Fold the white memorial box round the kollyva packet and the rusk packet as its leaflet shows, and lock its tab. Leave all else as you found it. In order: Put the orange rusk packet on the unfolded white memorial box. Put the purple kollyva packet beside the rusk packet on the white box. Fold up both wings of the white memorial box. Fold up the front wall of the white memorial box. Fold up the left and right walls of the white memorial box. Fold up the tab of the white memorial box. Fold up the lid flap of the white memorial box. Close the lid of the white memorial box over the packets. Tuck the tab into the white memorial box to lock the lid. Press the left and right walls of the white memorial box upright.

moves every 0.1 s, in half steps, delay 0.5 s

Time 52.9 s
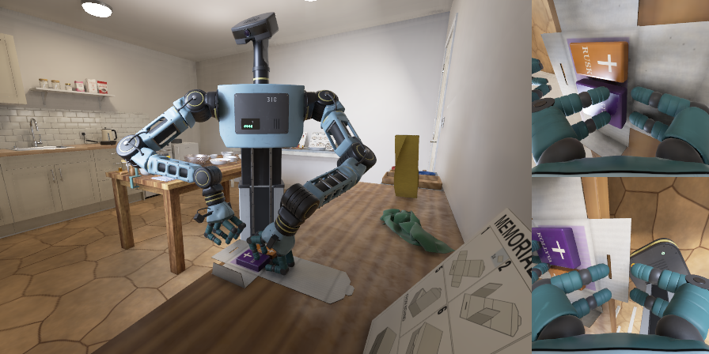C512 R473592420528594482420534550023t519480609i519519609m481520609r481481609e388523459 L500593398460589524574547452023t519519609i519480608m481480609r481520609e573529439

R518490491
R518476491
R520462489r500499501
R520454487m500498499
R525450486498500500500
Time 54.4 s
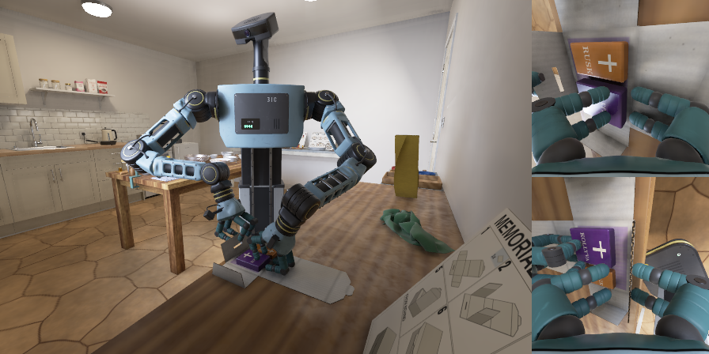C512 R485584412538589476424545548023t519480609i519520609m481520609r481481609e395527454 L500593398459587526573549453023t519519609i519480609m481480610r481520609e574529439

R513506494i500500501 Lt500501501i500502498
Rm500501501
Ri500501501
hold
Rm500501500r500499500 Lm500499501
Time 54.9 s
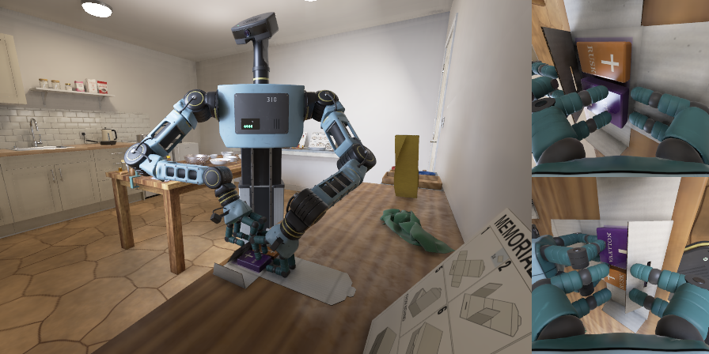C512 R493584407548582470430557544022t519480609i519519608m481518609r481481609e397530454 L500593398452583529570556455024t519519609i519479611m481481609r481519609e574529440

R502502500
Rt500496500i500504500m500504500r500496500 Lt500505501i500496500m500495501r500504501
R488492510502500502500t500490503i500511503m500508503r500490503 Lt500511504i500490503m500489503r500511504
R470482519503502505500t500489504i500512504r500488504 Lt500513504i500489503m500488503r500512504
R459466525508502512500t500491504i500510504m500507503r500489504 Lt500513505i500490503m500490503r500512504
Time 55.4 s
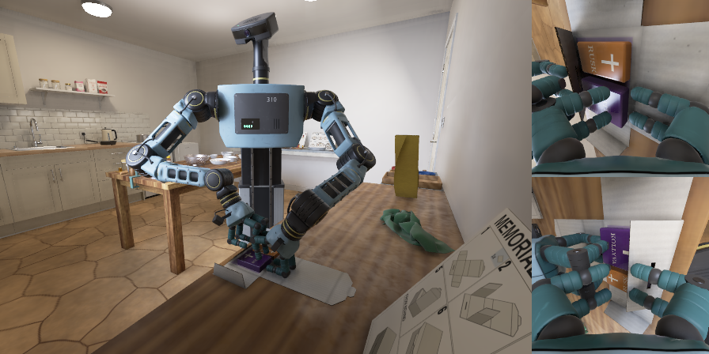C512 R494585406549582469431558544022t519481609i519519609m481519609r481481609e398530454 L501593398452582530569557456022t519519609i519481609m481481609r481519609e573529440

R455456525513502520500i500503501 L504504501t500512504r500511503
R458460497519502530500t500499500i500500499m500503501r500499500 L515482497495502491500i500498500m500499500r500510503
R461470459526500539500t500501499i500499499m500501500r500501499 L530450493487502480500t500510504i500500499m500501499
R462486418527500541500m500500499 L541438523479502468500t500509503i500501499r500508502
R462500394525500541500t500501499 L546440571474502461500t500502499m500501499r500501499
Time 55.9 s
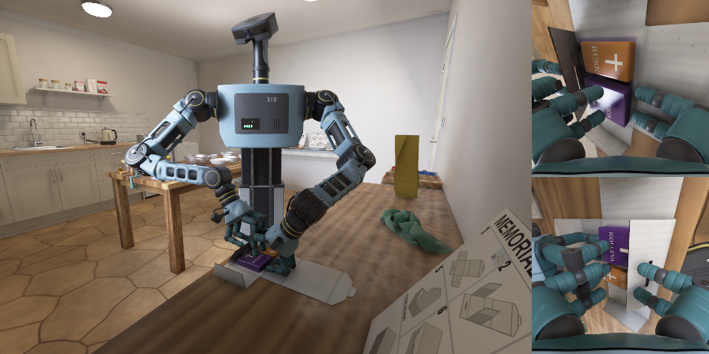C512 R490582409546583470430555545041t519471613i519529613m481527612r481471613e395528455 L500592398452583529569556455037t519525610i519472612m481471613r481525611e573529439

R460512381524500537500 L548464622473502459500t500498498r500499499
R461520373522500534500 L543482658473502459500t500497497r500498498
R460522371520500534500 L545498670475502459500r500499499
R462526371519500532500 L543506672476500461500t500499499
R468536395516500527500 L538518657478500466500
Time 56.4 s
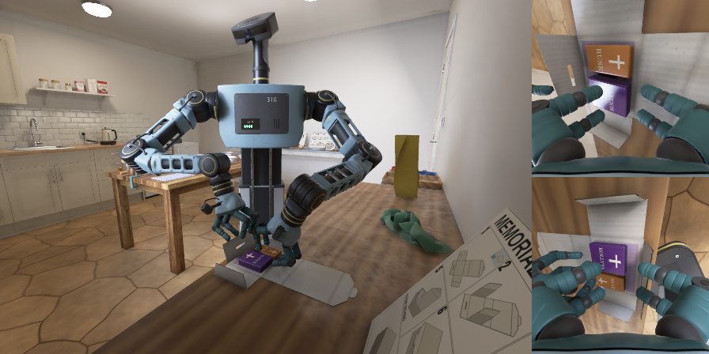C512 R482578400527595483421532551039t519472612i519528612m481528612r481474611e399524445 L506585399465591522576542451042t519531614i519473612m481473612r481529613e581526439

R479548425511500520500 L531532633481500470500
R488556461506500513500 L518550593488500478500
R496560487501500508500 L507562550
R500548500 L500554520
hold
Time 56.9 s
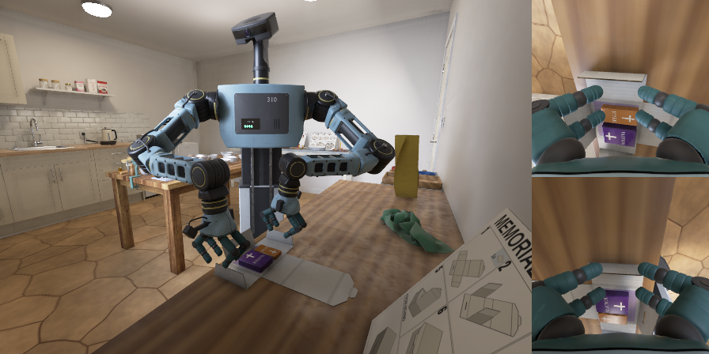C512 R474584376506600498416507554039t519472612i519528612m481527611r481472612e416521430 L515584430490599505583511445038t519527611i519473612m481473612r481528612e593526449

hold
hold
hold
R508504503 L494502487500498500500
R513508506500498500500 L490506474500496500500
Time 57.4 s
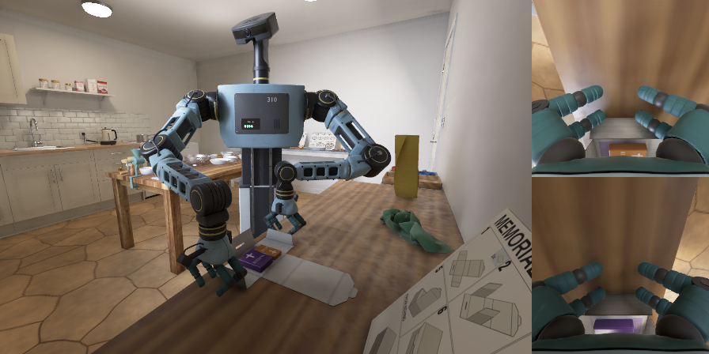C512 R473593371500600501416500554039t519472612i519528612m481527611r481472612e424521428 L517594440500600499584499445038t519527611i519473612m481473612r481528612e592531453

R518510511 L485506467
R517504517 L485502471500496500500
R513492519 L487490480
R509478516 L492478486e493490483
R508468514 L492468488
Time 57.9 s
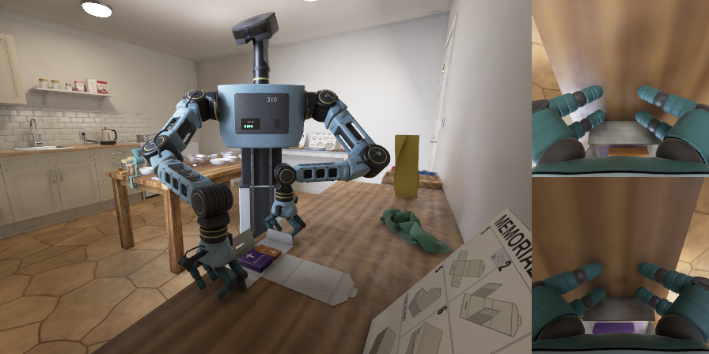C512 R474594371500600500416500554039t519472612i519528612m481527611r481472612e425522428 L516595439500600499584500446038t519527611i519473612m481473612r481528612e591531452

R507464516 L490464486498500502500
R510462522505500497500 L487462481495500503500
R515464529507498495500m500501501 L484462475493500505500
R520466536509498495500 L479464468491500505500
R523472541509498495500 L476470463491500505500
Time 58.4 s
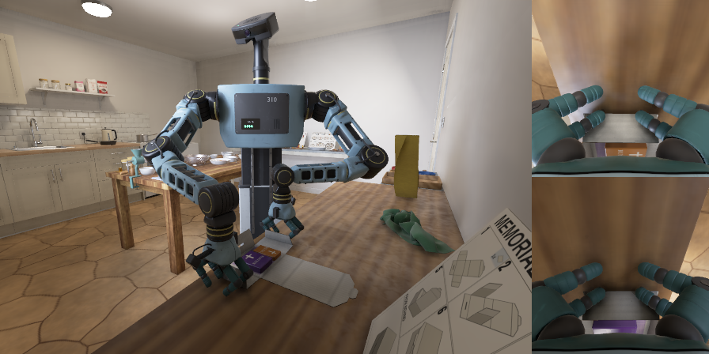C512 R476593374500600500415500553039t519472612i519528612m481527611r481472612e425522428 L514593435500600500585500447038t519527611i519473612m481472612r481528612e589530449

R527480545511500496500 L473476457491500505500
R528488548511500494500 L471486454491500507500m500499501
R526498547511500494500 L471496454493500505500
R527508545509498495500 L473504457493500505500r500501501
R525516543509500495500 L475514459493500505500
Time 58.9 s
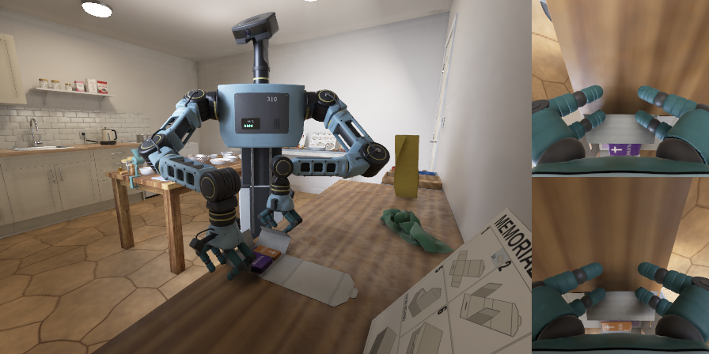C512 R479584379503600503415501553039t519472612i519528612m481527611r481473611e422521428 L511585430497600495585500447038t519527611i519473612m481473611r481527611e588529447

R523522541m500502502 L478520462m500498502
R518526534504500499500 L481524468
R517518529 L486524477r500502502
R512510522 L488516486r500501501
R507506516 L493508491m500499501
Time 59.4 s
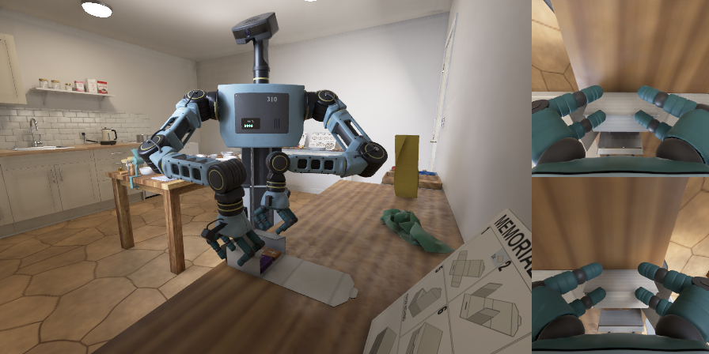C512 R484583387507599510415501553039t519472612i519528612m481527611r481473611e422522429 L506583422493599489585500447038t519527611i519473612m481473611r481527611e584528444

R504504511
hold
Rm500499500
hold
Rm500499499 L500500502498498500500
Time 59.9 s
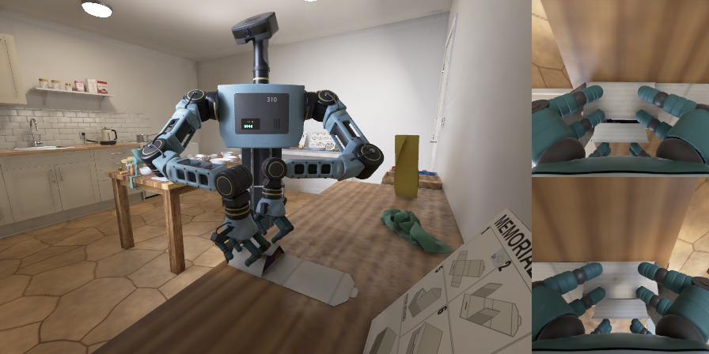C512 R487587392507599512415500553039t519472612i519528612m481528613r481472612e422524431 L503587417493599489585500447038t519527611i519473612m481472613r481528612e581529443

Lm500501499
hold
L500500502500500500500
R498498498 L503498507t500497497i500504497m500503497r500497497
R484490477 L517486529t500497498i500508498m500508498r500492497
R469476454 L536476551t500497498i500503498m500503498
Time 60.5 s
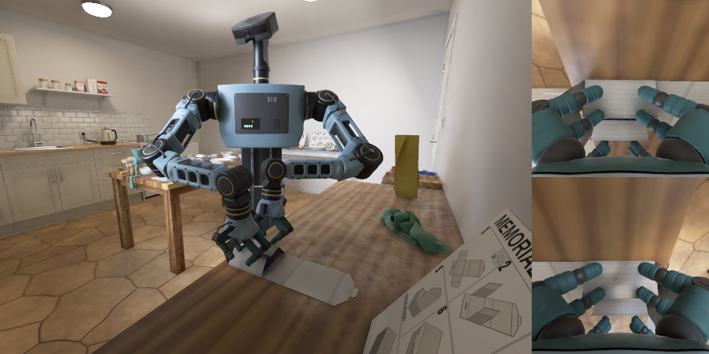C512 R487587392507599512415500553039t519472612i519528612m481528612r481472612e422524431 L503587416493599488585500447038t519527611i519473612m481471613r481528612e581529443

R460460438 L563470556502500498500t500495500i500504499m500503499r500497499
R465446445498500500500 L588472540507500497500t500497500i500501499r500499499
R495442483491500494500 L615480494512500492500t500498498i500506497m500507497r500495497
R528444527481500491500 L635490446516500491500t500495496i500511494m500512494r500489494
R559456567472502485500 L642498407518500489500t500494496i500513493m500513493r500487493
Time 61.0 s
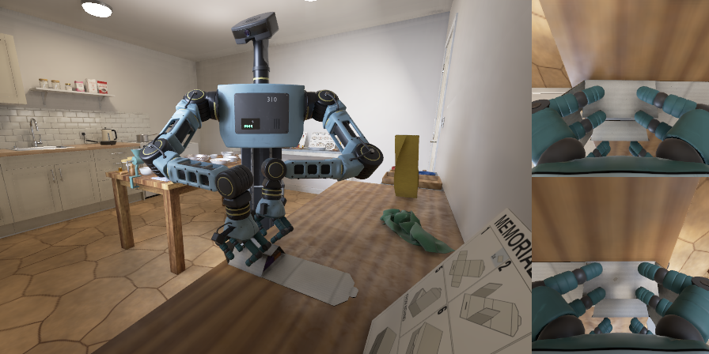C512 R486586390507599512415500553039t519472612i519528612m481527612r481473612e422523430 L504586418493599488585500447031t519525609i519477610m481476610r481524610e583529444

R574474586467502482500 L638502382518500491500t500500501i500500501m500500501r500500501e545444496
R571508583469502482500 L619508363513500494500t500502502i500493504m500493504r500507504e516458478
R557540569476502486500 L602514345511500498500t500502502i500492505
R535568543487502494500 L586518334508498501500
R518582523 L578522333506498503500r500502501
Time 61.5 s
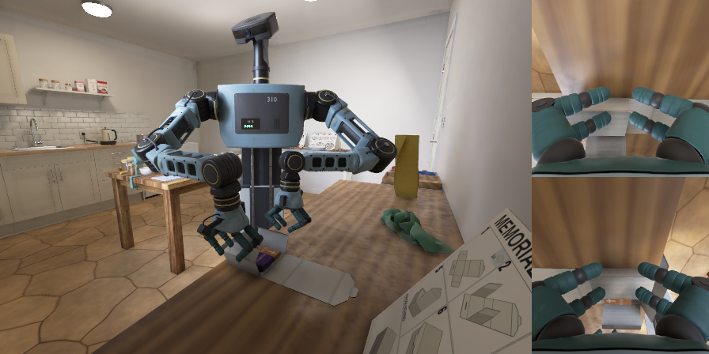C512 R484577385510599506415505553039t519472612i519528612m481527612r481472612e418520430 L523582419496600494585500447018t519519607i519485606m481485606r481515606e599521449

R507576509 L566534357504500503500
R501558504 L553546392
R499534504 L533540437
hold
R497508504500500500500m500501501
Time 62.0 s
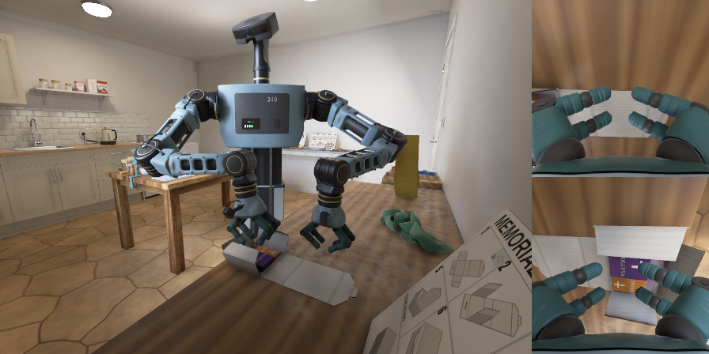C512 R496581398518598489417521552039t519472612i519528612m481527612r481472612e417527435 L545585391498600504585503447022t519520609i519481609m481481609r481519608e597516442

Ri500502502 L500504498
Rm500503502
R500506502500500500500i500503503m500503503
Ri500504503m500504503
L498500502
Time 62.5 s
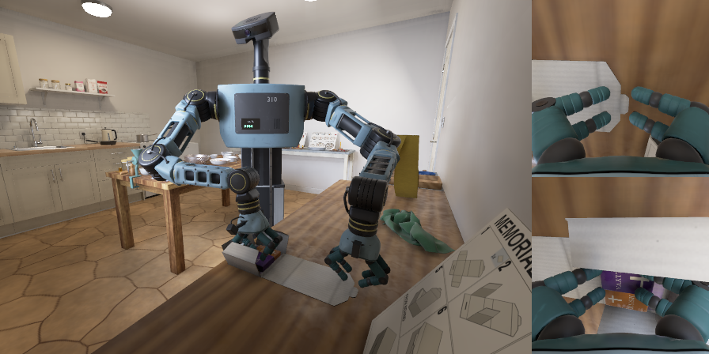C512 R496590398518598489417521552037t519472612i519526610m481526610r481472612e418529437 L554591374497600505584506447023t519520609i519481609m481480609r481519609e589516437

R500508502i500505504m500505504 L497510504
R500510502 L495522503
Ri500505504m500506504 L495528505
Ri500506504 L495526503
L493518505
Rm500507504 L491510507
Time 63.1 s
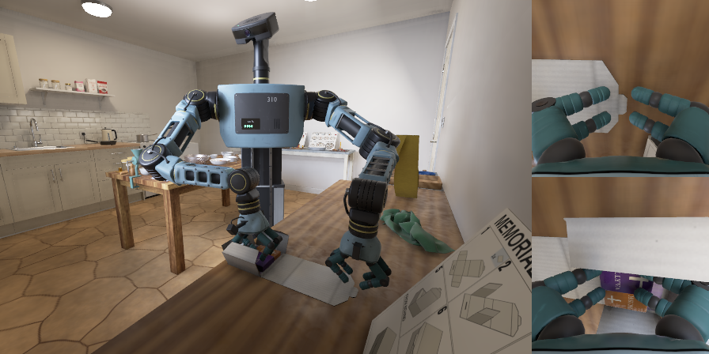C512 R496590398517598489417520552037t519472612i519526610m481525610r481472612e418529436 L554592374497600504584505447023t519520609i519481609m481480609r481519609e589517437

Ri500507504 L486504508
R500512502m500507505 L486502510
Ri500507504m500508505 L484502509i500499500m500499501
L486502510502500500500
Ri500507505 L488502510m500499501r500498501
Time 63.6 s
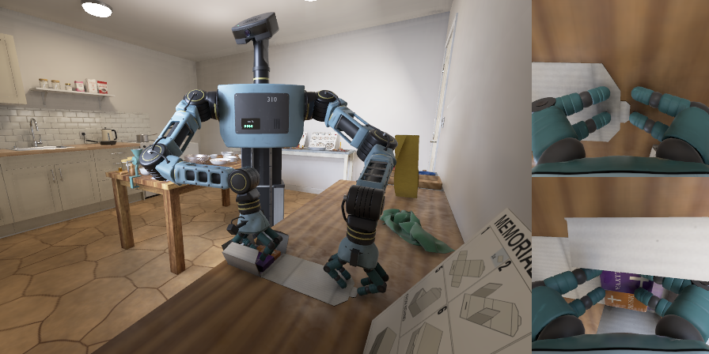C512 R496590398517598489417520552037t519472612i519526611m481526611r481472612e418529436 L553596374497600505584505447023t519520609i519481609m481481608r481519609e587518437

Rm500508505
Ri500507505 L493504507r500494500
Ri500507504
Lr500492499
Ri500507504 Lr500491499
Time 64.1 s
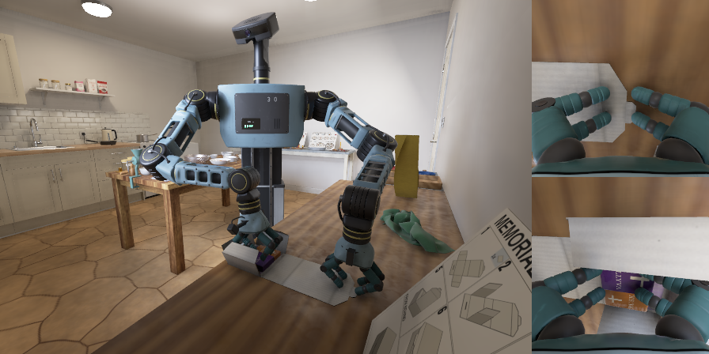C512 R497589398517598489417520552038t519472612i519527611m481527611r481472612e418528436 L551596375497600504585504447023t519520609i519480609m481480609r481523609e587518437

Rm500508505 Lr500490499
Lr500490498
L493504505497502493500r500489498
Ri500507504 L493502507492502486500r500489497
L493500507489502480500r500488497
L493498507488500478500r500488496
L493496505489500480500r500487495
Rm500508505 L493496503489502482500r500486493
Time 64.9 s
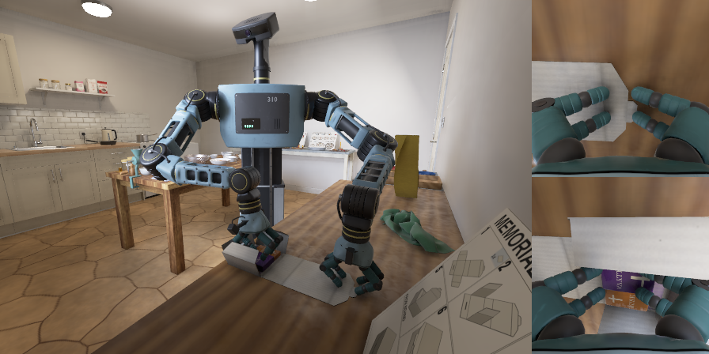C512 R497589398517598489417520552039t519472612i519527612m481527612r481472612e418528436 L551596375498600504585504447023t519520609i519480609m481480609r481523610e588518437

L493496503491502484500m500500501r500486492
L493496503491502484500r500486491
Ri500507504 L491496505r500486490
hold
Lr500487490
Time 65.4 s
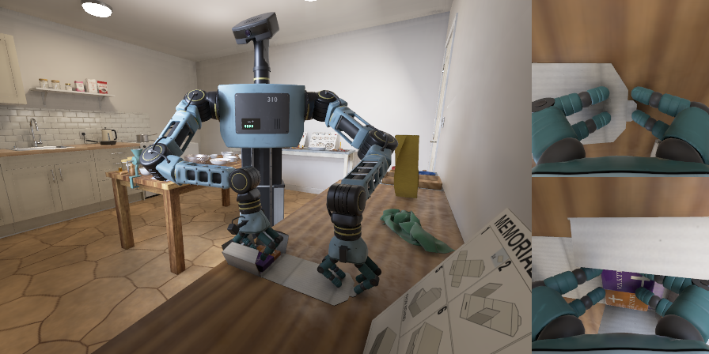C512 R497589398517598489417520552039t519472612i519527612m481527612r481472612e418528436 L551595375511599496585488448023t519520609i519480609m481480609r481523613e588518437

Rm500508504 Lr500488491
hold
Lr500501501
L500500500r500508505
L502500500r500510506
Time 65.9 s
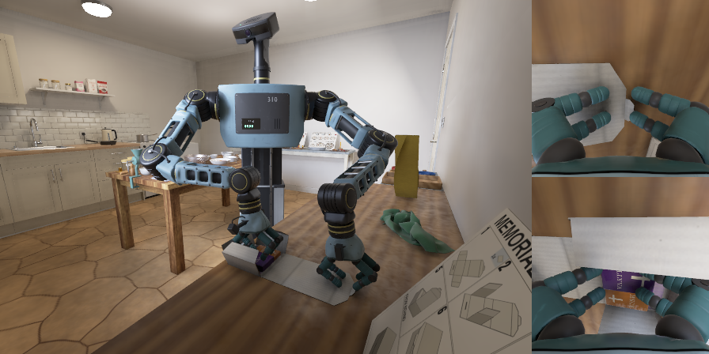C512 R497589398517598489417520552039t519472612i519528612m481528612r481472612e418528436 L551594375518598491584480449023t519520609i519480609m481480609r481518608e587518437

L511500496499500496500
L520500491497500493500m500500499
L520500489505500505500r500502501
Rm500509504 L516502493513500519500r500501501
L509504493521500532500
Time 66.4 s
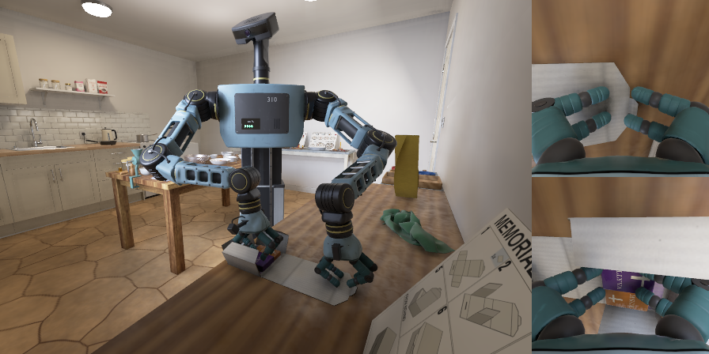C512 R497589398517598489417520552039t519472612i519527612m481527612r481472612e418528436 L550595376518598492583481448023t519520609i519480609m481481609r481516607e587518437

L507504495524500537500
L502506498519500532500
L498508502
L493506505504500511500m500500501
L489504506
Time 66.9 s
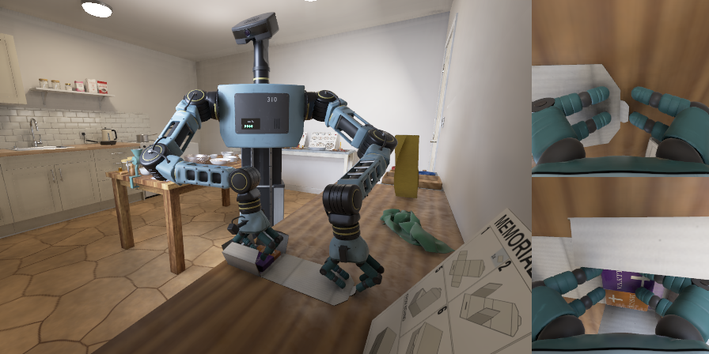C512 R497589398517598489417520552039t519472612i519528612m481527612r481472612e418528436 L553595374512599497584488447023t519520609i519480609m481481609r481520609e588518437

L486504510m500499501
L484504511
L484504511
Ri500507503 L484504509m500498501
hold
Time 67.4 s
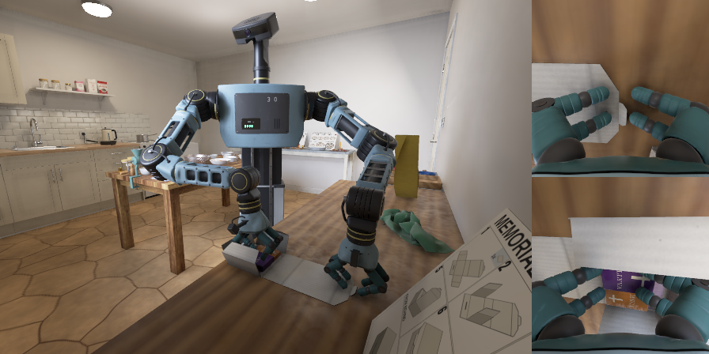C512 R497589398517598489417520552039t519472612i519528612m481528612r481472612e418528436 L553596374498600505585505447023t519520609i519480609m481481608r481520609e587518437

Lm500498502r500498501
L495502503497500491500
L495498503493500484500
L495498503490502478500r500497501
L497496504486502477500
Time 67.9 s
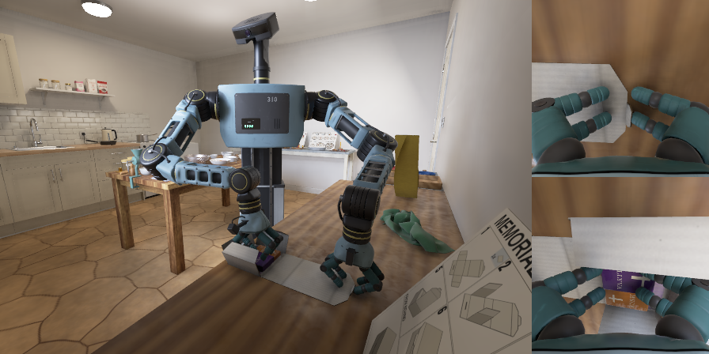C512 R497589398517598489417520552039t519472612i519528612m481528612r481472612e418528436 L551596376497600504585505447023t519520609i519480609m481481608r481521609e588518437

L498496502487502480500m500497502
L498496502489500482500
L498496502489500482500r500497498
L498496502491500484500m500497502
L498498502492500486500r500497497
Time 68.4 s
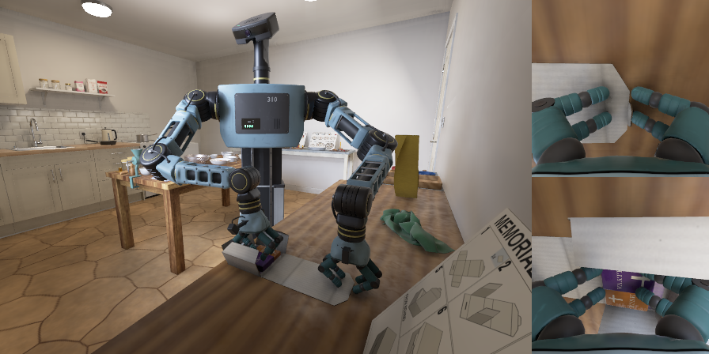C512 R497589398517598489417520552039t519472612i519528612m481528612r481472612e418528436 L551596376506600500584495447023t519520609i519480609m481481608r481521611e588518437

hold
Lm500497502
hold
Lr500498498
hold
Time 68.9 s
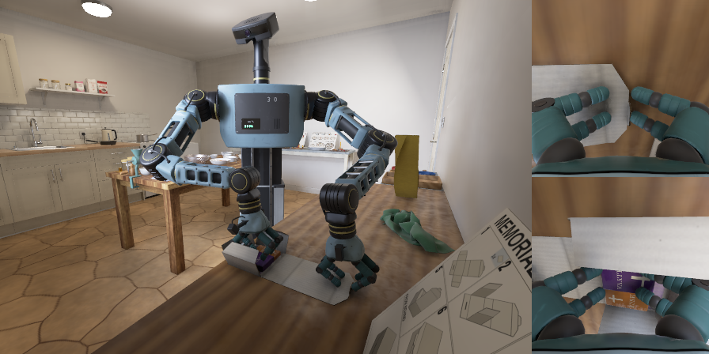C512 R497589398517598489417520552039t519472612i519528612m481528612r481472612e418528436 L551595376517598493583482448023t519520609i519480609m481480609r481520610e587518437

hold
L495500503r500499498
L493502503502500502500
L491502507
L489502506
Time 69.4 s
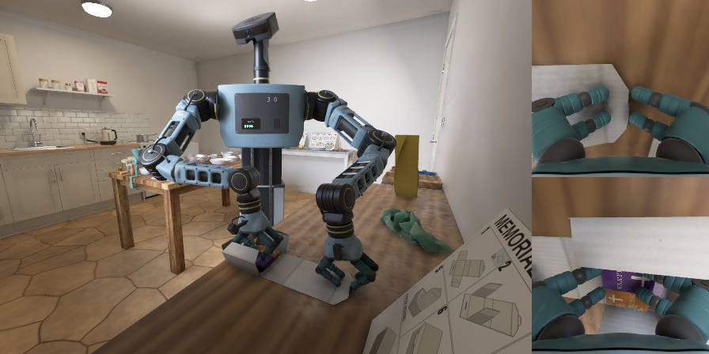C512 R497589398517598489417520552039t519472612i519528612m481528612r481472612e418528436 L551595376518598492583480448023t519520609i519480609m481480609r481519609e587518437

L486502508502502502500r500498499
L484502509503502505500
L484502509508502512500
L486504510511500516500m500497503r500498500
L489504506515500521500
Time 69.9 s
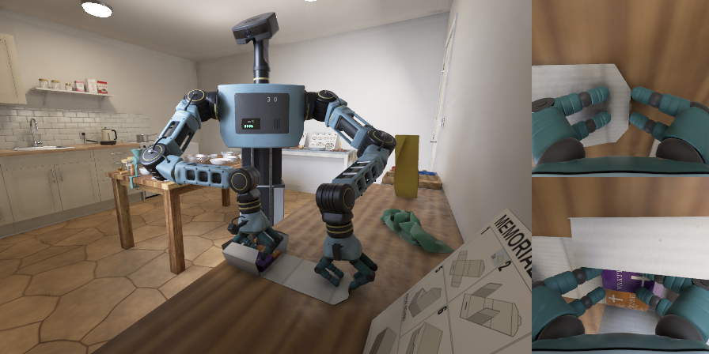C512 R497589398517598489417520552039t519472612i519528612m481528612r481472612e418528436 L550595376517598493583482448023t519520609i519480609m481480609r481520608e587518437

L491504507514500523500
L493502503511500518500m500497502
L498502502
Lr500500501
Lr500501501
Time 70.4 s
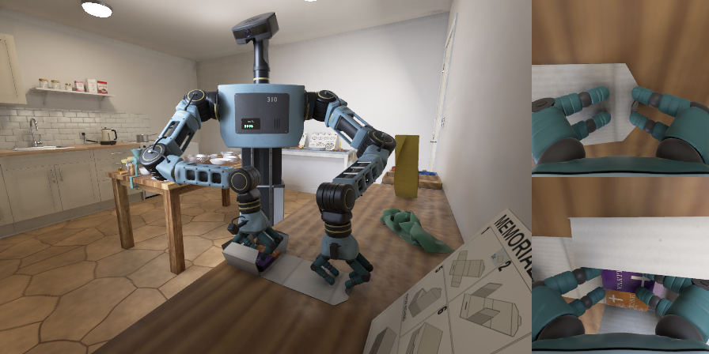C512 R497589398517598489417520552039t519472612i519528612m481528612r481472612e418528436 L547595378509600497584491447023t519520609i519480609m481480609r481519608e587519437

hold
Lm500499500
Ri500506503 L502500500r500502502
L511492496502500500500
L520482489502500502500m500500499r500503502
